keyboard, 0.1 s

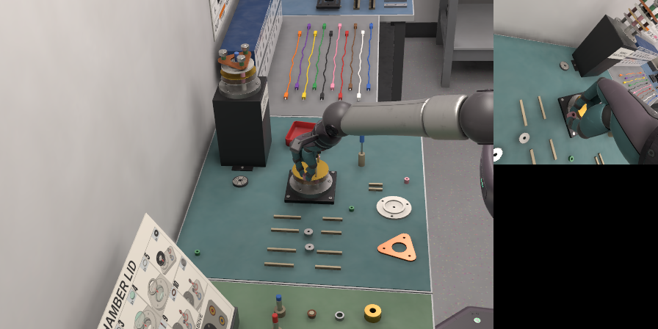R 55 1038 1337, 0 100 0, -57 0 82, 2, tips 15 34 124, 16 56 126, 6 45 62, -10 42 56, -22 42 51. Base. Camera 1180, -5 60 80, 100 8 0

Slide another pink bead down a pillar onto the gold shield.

> d2 r2 w3 q4 x2
